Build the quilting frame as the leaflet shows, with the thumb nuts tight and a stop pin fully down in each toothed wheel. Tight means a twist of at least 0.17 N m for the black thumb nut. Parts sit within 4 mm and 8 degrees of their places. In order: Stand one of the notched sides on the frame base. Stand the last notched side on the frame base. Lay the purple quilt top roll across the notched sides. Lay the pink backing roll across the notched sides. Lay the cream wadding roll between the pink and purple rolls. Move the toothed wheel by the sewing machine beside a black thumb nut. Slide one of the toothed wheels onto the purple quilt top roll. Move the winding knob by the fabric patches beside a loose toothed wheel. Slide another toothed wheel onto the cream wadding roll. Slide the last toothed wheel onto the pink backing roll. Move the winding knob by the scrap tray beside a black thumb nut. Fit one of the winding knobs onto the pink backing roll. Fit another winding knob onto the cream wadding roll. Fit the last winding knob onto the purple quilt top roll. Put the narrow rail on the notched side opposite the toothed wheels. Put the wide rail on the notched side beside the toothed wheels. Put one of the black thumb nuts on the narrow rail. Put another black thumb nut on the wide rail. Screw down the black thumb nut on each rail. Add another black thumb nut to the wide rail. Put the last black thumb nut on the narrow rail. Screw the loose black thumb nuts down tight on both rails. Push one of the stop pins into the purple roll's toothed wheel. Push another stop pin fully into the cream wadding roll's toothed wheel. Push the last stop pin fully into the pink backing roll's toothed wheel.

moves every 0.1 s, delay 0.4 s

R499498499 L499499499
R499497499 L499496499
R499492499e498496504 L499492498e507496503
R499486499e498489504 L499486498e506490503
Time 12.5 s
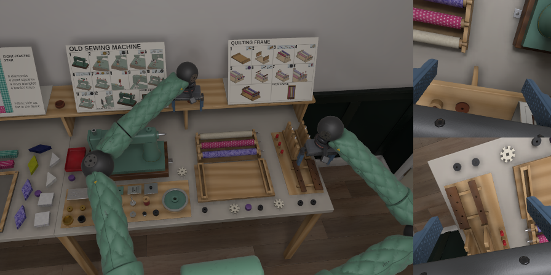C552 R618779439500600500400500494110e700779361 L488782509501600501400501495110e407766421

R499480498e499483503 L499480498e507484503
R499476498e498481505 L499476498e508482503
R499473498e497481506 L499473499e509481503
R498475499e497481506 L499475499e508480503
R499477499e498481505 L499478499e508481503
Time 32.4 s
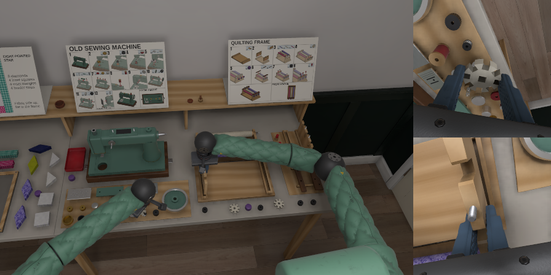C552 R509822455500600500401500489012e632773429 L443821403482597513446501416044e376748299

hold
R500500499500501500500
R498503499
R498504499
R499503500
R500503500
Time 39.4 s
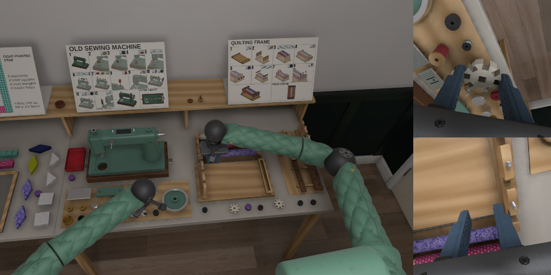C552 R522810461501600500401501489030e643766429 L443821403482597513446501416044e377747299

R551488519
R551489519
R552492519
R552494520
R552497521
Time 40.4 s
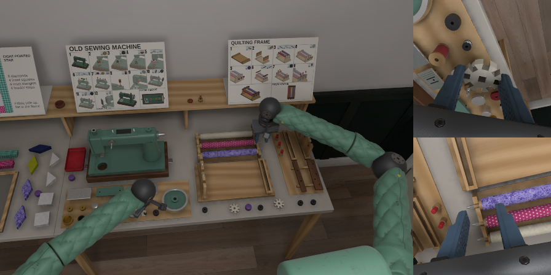C552 R576800484501600500401501489035e684760420 L443821403482597513446501416044e376747298

R550512526501500500500
R550511525
R550512522
R550513520500500500505
R548513519
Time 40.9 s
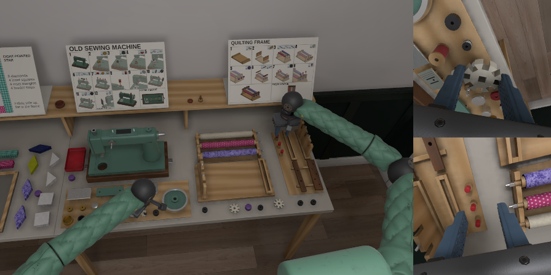C552 R600804496501600499401500489040e697760414 L443821403482597513446501416044e376747298

R542510517
R533507513501500499497
R523504508
R512502502
hold
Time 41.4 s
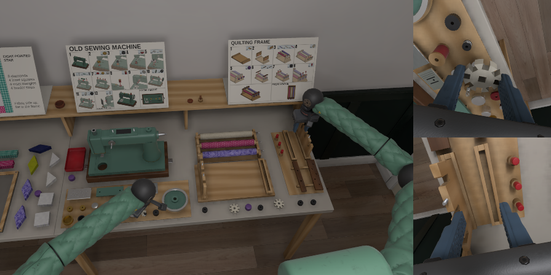C552 R628812510500600500401500489045e705761409 L443821403482597513446501416044e376747298

hold
R501498500
hold
hold
hold
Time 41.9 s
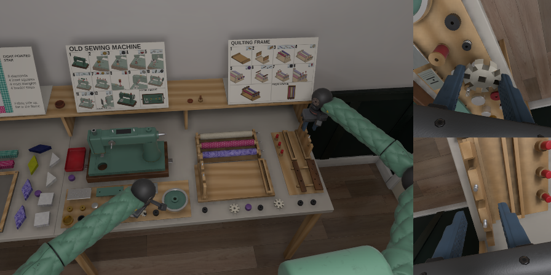C552 R638815514501600500401501489042e707762407 L443821403482597513446501416044e376747298

hold
R502506498500500501490
R502514498500500501488
R502523497
R501527498
R502528498
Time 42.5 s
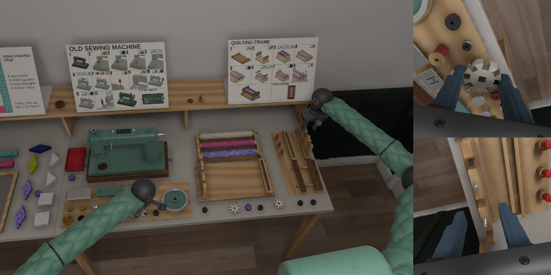C552 R638815514501600500401501489042e707762407 L443821403482597513446501416044e376747298

R502525499
R501518499
R500512499
R500505499
hold
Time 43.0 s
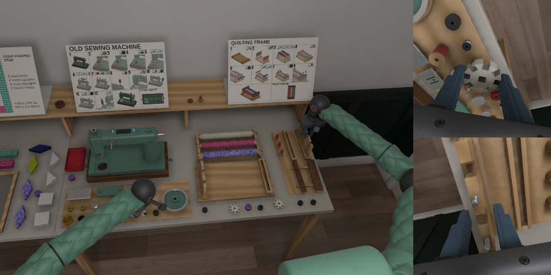C552 R639827514500600500401500489030e707767406 L443821403482597513446501416044e376747298

R501499499
R501499499500500501470
hold
hold
hold
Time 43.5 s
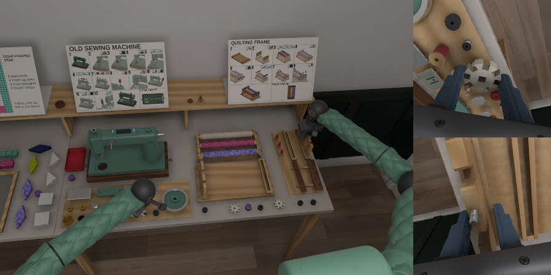C552 R639834514500600500401500489030e707769406 L443821403482597513446501416044e376747298

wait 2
R500488499
R499477498
R495470492
R489469483
R481476472
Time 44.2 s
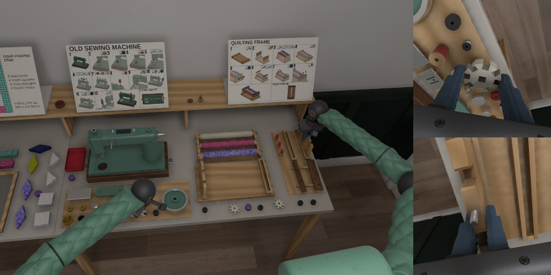C552 R639834514500600500401500489012e707770406 L443821403482597513446501416044e376747298

R472485464
R465490460
R462491461
R462493460
R463495461
